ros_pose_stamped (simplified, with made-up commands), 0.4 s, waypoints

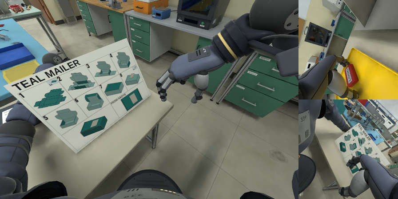R 330 -70 241, 0 0 -100, 14 99 0, 66, tips 15 6 125, 23 87 125, 7 87 125, -10 40 66, -21 39 59. L 671 376 22, 39 14 -91, -50 86 -9, 84, tips 14 3 124, 24 -97 125, 6 -97 125, -10 -40 66, -21 -39 59. Base. Head 2 50. Camera 126 3 474, 64 3 -77, 4 -100 0
right_pose: {position: {x: 0.3301, y: -0.0700, z: 0.2414}, orientation: {x: -0.068, y: -0.998, z: 0.002, w: 0.002}}
right_gripper: {position: 0.0660}
right_thumb: {thumb_x: 0.0151, thumb_y: 0.0060, thumb_z: 0.1246}
right_index: {index_x: 0.0235, index_y: 0.0869, index_z: 0.1253}
right_middle: {middle_x: 0.0067, middle_y: 0.0871, middle_z: 0.1250}
right_ring: {ring_x: -0.0096, ring_y: 0.0399, ring_z: 0.0659}
right_little: {little_x: -0.0210, little_y: 0.0393, little_z: 0.0594}
left_pose: {position: {x: 0.6713, y: 0.3762, z: 0.0217}, orientation: {x: -0.264, y: 0.941, z: 0.014, w: 0.212}}
left_gripper: {position: 0.0841}
left_thumb: {thumb_x: 0.0143, thumb_y: 0.0025, thumb_z: 0.1243}
left_index: {index_x: 0.0236, index_y: -0.0966, index_z: 0.1253}
left_middle: {middle_x: 0.0064, middle_y: -0.0966, middle_z: 0.1253}
left_ring: {ring_x: -0.0095, ring_y: -0.0401, ring_z: 0.0659}
left_little: {little_x: -0.0209, little_y: -0.0391, little_z: 0.0594}
base: {forward: 0.0000, left: 0.0000, turn_left: 0.000}
head: {pan: 0.043, tilt: 0.881}

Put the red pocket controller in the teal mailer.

right_pose: {position: {x: 0.3304, y: -0.0696, z: 0.2412}, orientation: {x: -0.067, y: -0.998, z: 0.002, w: 0.002}}
right_thumb: {thumb_x: 0.0151, thumb_y: 0.0060, thumb_z: 0.1242}
right_index: {index_x: 0.0238, index_y: 0.0874, index_z: 0.1256}
right_middle: {middle_x: 0.0067, middle_y: 0.0872, middle_z: 0.1250}
right_ring: {ring_x: -0.0097, ring_y: 0.0400, ring_z: 0.0657}
right_little: {little_x: -0.0216, little_y: 0.0393, little_z: 0.0596}
left_pose: {position: {x: 0.6713, y: 0.3766, z: 0.0207}, orientation: {x: -0.264, y: 0.941, z: 0.013, w: 0.211}}
left_gripper: {position: 0.0723}
left_thumb: {thumb_x: 0.0150, thumb_y: -0.0039, thumb_z: 0.1242}
left_index: {index_x: 0.0235, index_y: -0.0903, index_z: 0.1253}
left_middle: {middle_x: 0.0063, middle_y: -0.0905, middle_z: 0.1253}
left_ring: {ring_x: -0.0096, ring_y: -0.0402, ring_z: 0.0655}
left_little: {little_x: -0.0207, little_y: -0.0391, little_z: 0.0594}
base: {forward: 0.0000, left: 0.0000, turn_left: -0.001}
